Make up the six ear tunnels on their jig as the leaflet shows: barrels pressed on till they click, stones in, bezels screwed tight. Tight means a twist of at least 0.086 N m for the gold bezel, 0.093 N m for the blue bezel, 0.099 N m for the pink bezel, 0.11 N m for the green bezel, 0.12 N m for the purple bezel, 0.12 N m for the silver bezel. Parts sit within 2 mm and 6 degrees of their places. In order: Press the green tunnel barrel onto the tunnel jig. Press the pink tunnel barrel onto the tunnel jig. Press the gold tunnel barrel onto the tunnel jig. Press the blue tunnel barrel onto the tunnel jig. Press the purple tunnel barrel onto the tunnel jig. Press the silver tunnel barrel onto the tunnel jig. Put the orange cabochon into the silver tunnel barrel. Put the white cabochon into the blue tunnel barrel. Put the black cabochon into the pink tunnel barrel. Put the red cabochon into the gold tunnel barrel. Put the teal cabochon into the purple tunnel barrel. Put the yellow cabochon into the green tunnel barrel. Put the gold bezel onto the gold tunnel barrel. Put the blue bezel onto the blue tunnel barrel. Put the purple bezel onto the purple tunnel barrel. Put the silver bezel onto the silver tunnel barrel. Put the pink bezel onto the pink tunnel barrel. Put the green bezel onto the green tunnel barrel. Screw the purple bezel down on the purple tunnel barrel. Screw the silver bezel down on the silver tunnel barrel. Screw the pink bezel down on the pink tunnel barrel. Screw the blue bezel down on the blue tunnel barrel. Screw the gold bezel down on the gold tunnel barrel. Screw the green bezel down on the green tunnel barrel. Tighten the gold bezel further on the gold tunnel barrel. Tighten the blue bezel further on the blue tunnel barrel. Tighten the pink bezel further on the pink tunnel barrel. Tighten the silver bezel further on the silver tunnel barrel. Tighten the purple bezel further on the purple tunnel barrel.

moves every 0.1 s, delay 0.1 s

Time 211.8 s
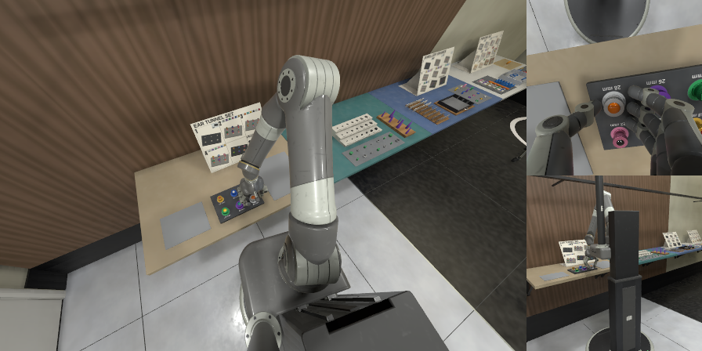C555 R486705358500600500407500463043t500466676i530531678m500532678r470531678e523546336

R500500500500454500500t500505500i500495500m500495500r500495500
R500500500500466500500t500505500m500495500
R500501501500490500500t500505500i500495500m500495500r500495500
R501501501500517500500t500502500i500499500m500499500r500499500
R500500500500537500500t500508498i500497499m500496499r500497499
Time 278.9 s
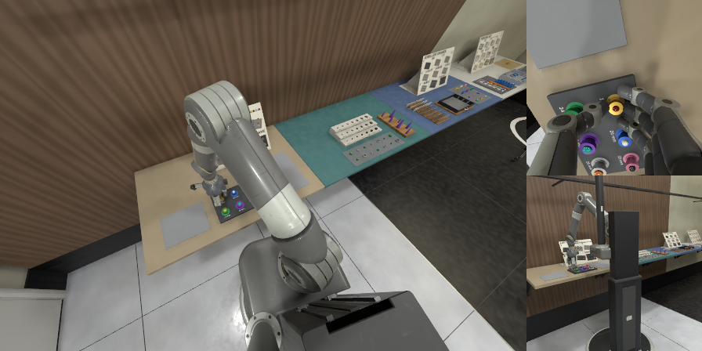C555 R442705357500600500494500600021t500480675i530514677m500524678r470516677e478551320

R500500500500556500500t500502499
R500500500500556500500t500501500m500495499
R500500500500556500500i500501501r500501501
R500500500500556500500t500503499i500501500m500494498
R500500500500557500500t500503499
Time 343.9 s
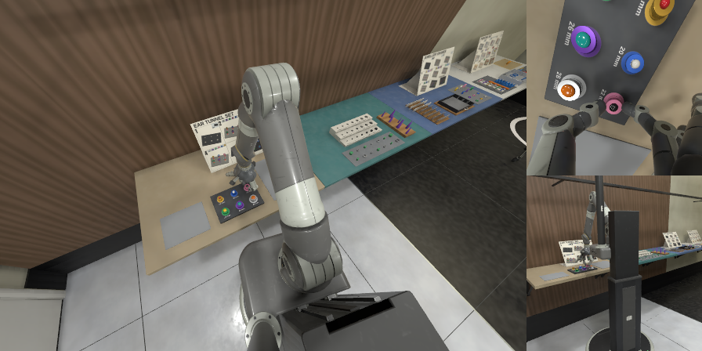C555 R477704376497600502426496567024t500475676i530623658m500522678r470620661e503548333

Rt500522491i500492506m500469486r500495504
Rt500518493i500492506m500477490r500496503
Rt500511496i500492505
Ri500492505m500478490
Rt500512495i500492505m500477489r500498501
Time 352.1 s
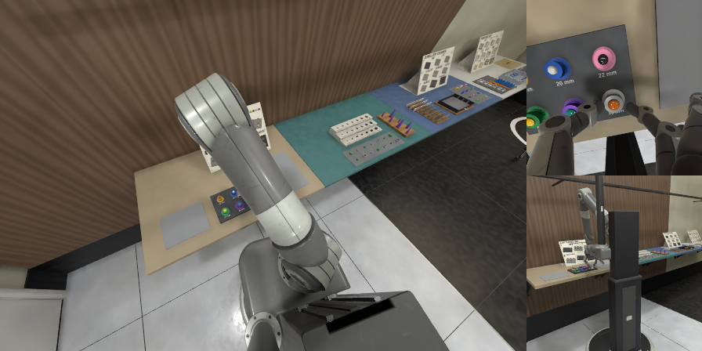C555 R486702358504600501598496522039t500469676i530623659m500531678r470620660e479545312

R496492497500503500500t500501500
R490492494500508500500
R477494488500516500500m500499500
R467498484500522500500
R467504483500523499500
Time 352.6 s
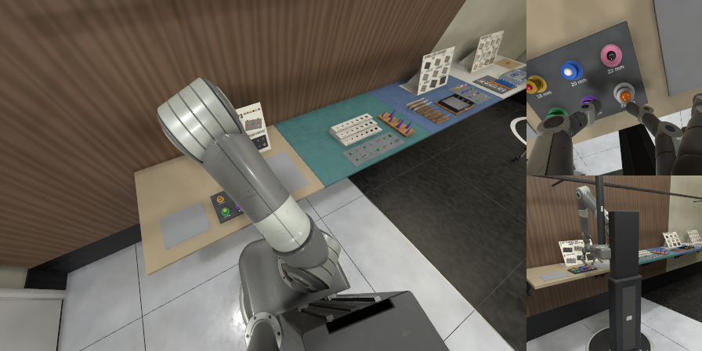C555 R479698354504600500600496503040t500467676i530625657m500530678r470624657e475544305

R473510486500520499500
R483513492500512500500
R493513497500504501500t500505500m500495500
R499508499t500506500m500494500
hold
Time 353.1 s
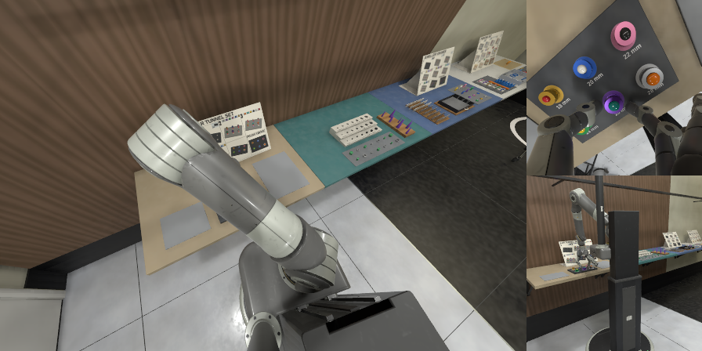C555 R469704349504600499597496478036t500469676i530625657m500528678r470624657e464550298

R500500499500500500500t500506500m500494500
Rt500504499m500494498
Rt500512496i500494505m500482493r500495504
Rt500519492i500493506m500470487r500493506
Rt500522491i500493506m500467485r500493506
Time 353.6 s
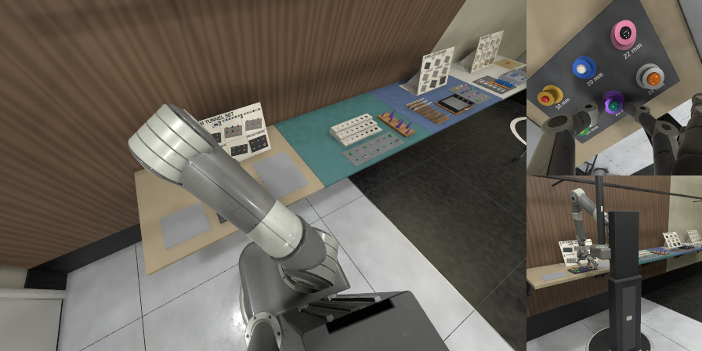C555 R469704348504600499598496478028t500473676i530622659m500524678r470622659e464550299

Rt500522491i500492506r500492506
Ri500492506r500492506
R501504501t500515495i500492506m500479491r500492506
Ri500492505m500479491r500492505
R500505501500501500500t500512496i500492505m500478490r500492505
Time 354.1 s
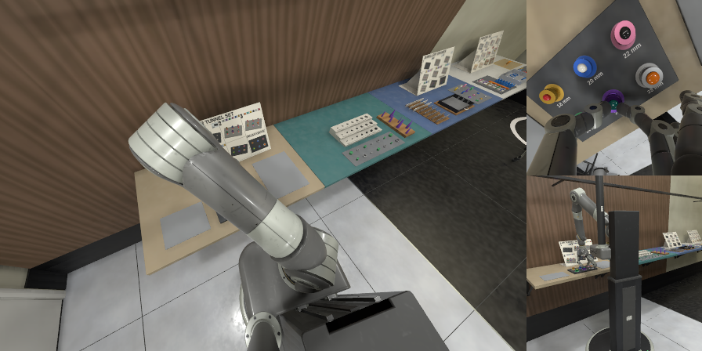C554 R468703349504600499598496478008t500483672i530611668m500514674r470611668e465549299

R500507501500504500500i500492505m500477490r500493504
R500508501500509499500t500513495i500492504m500476489r500493504
R500510501500515499500
R500511501500524499500i500496502r500495503
R501511501499533499500i500495502r500496502
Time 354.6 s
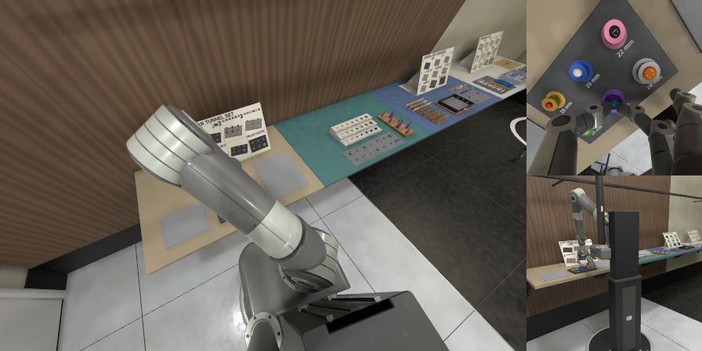C554 R468703349502600499592497461007t500483672i530599674m500514674r470601674e464550299

R501511501499540498500
R501511500499544498500
R502511500499544498500
R502511500499541498500m500478490r500498500
R502511500499532498500
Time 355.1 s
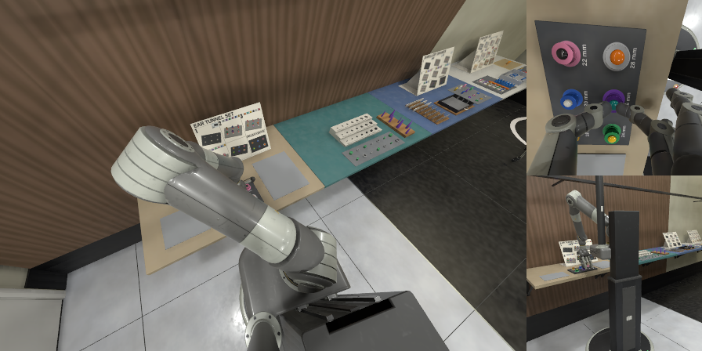C554 R468703349500600497540497408006t500484672i530595676m500513674r470597676e457555293

R502511499499522498500
R502511499499511499500
R502511499499504499500
hold
hold
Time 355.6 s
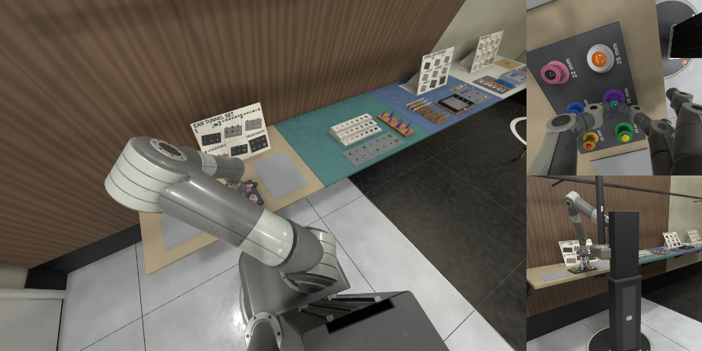C554 R468703349499600498514498401006t500484672i530595676m500512674r470595676e454558290

R502509499t500511497i500502499m500481492r500502499
R502507499t500502500i500513493m500493498r500512494
R502505499t500489503i500521488m500511503r500522487
R502504499t500485504i500523486m500517504r500521487
R502501499t500483504i500519487m500520504r500516489
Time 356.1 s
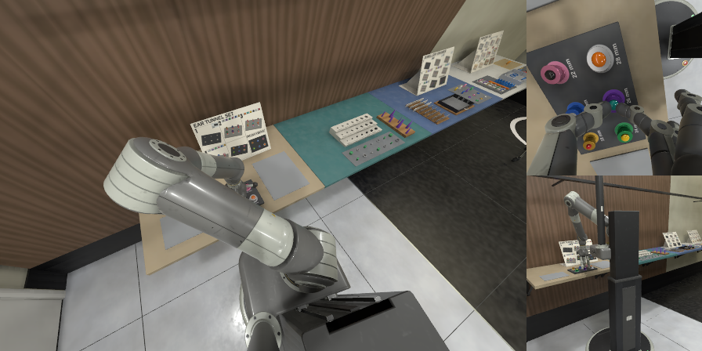C555 R468703349500600497513497401007t500483672i530610668m500513674r470610668e454558289

R502499500t500481505i500511491m500521505r500510492
R501497500t500485503m500511502r500507494
R500493500t500492501
R500487499t500490499i500504496m500508499
R500481501499498500500t500485499m500516499
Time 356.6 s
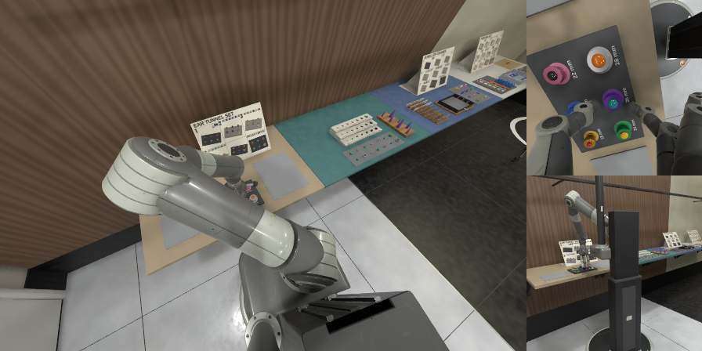C555 R469700348500600496513496401048t500463677i530621660m500534679r470624657e455557288

R500470505500491500500t500478499m500523499
R500461509501483500500t500474500m500526500
R502463514501473500500t500478500m500524500
R503471520501465500500t500483500
R502476523501461500500
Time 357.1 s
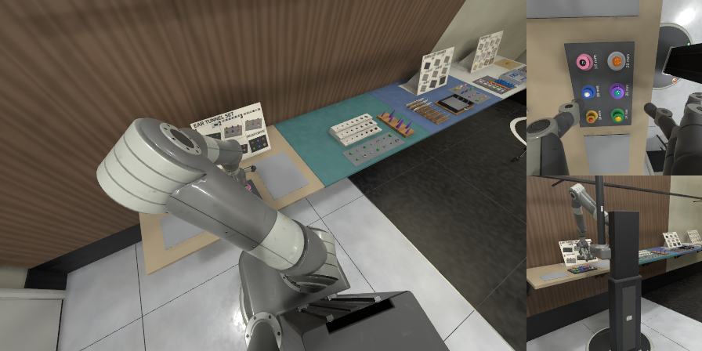C554 R469683354501600498545498411109t500434676i530622660m500566678r470624657e464545285

R502478521501461500500m500502500
R502481518501466501500
R502484515500472501500
R501489511500480501500
R500493507500488501500
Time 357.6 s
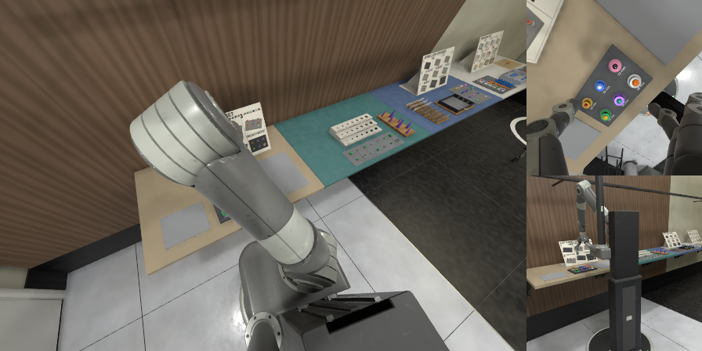C555 R470672364500600499590500456119t500428676i530622660m500570678r470624657e476537290

R500497503500494500500
R500499501
hold
hold
hold
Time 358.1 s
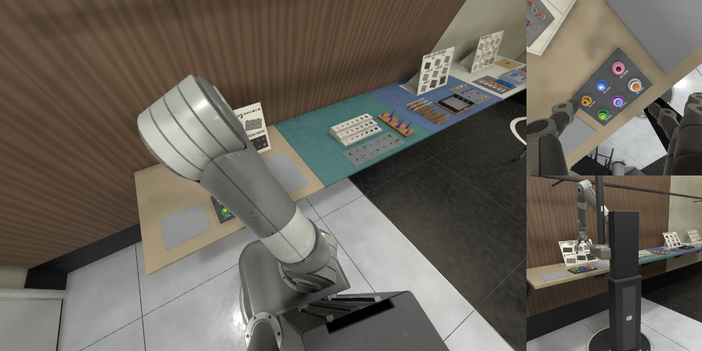C555 R470671365500600499593500464120t500427676i530622660m500570678r470624657e479536291

hold
hold
hold
hold
hold
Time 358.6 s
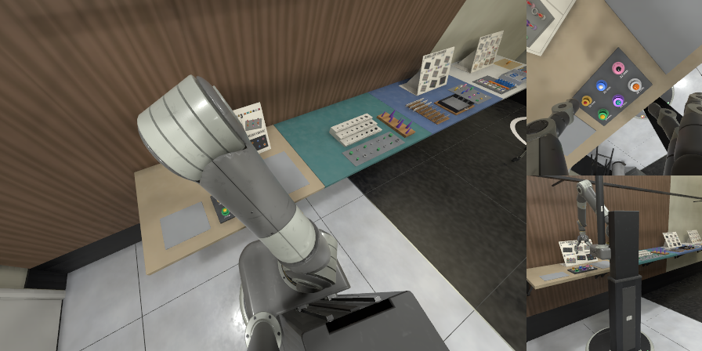C555 R470671365500600499593500464120t500427676i530622660m500570678r470624657e478536291

done
